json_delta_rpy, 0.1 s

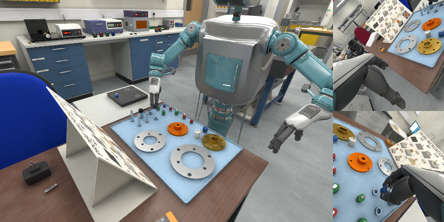R 518 -149 85, 0 0 -100, 85 53 0, 16, tips 16 30 124, 25 60 126, 7 61 125. L 470 400 153, 0 0 -100, -91 42 0, 96, tips 15 12 123, 21 -106 124, 4 -106 125. Base. Camera 1034 378 514, -64 -56 -53, -67 74 3

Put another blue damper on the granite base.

{"right": {"position": {"x": -3.6, "y": -12.3, "z": 3.1}, "rotation": {"roll": 0.0, "pitch": -0.1, "yaw": -0.8}, "grip": 0.01}}
